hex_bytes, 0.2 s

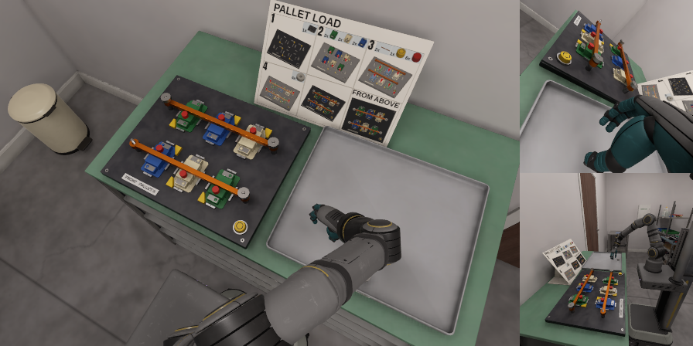R 100 775 232, 0 100 1, -55 0 84, 39, tips 13 13 104, 20 65 105, 5 65 105. Base. Camera 869, -6 90 44, 100 7 0

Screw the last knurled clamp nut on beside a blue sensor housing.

73E57688E7EF80296D826800800800800800800800800800800800800
